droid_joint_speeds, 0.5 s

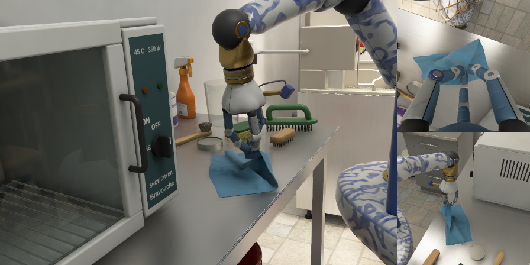R joints -64 27 41 85 -21 85 -13, 52 441 90, 9 -16 -98, -51 84 -19, 4, tips 0 -8 146, 9 6 147, -9 6 147. Torso joints 405. Camera -704 714 374, 93 -20 -30, -23 -97 -7

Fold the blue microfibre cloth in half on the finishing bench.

[-0.11, 0.12, 0.02, -0.14, -0.13, 0.07, -0.15, 0.99, 0.000, 0.000, 0.000, 0.000, 0.000, 0.000, 0.000, 0.000, 0.000, 0.000]
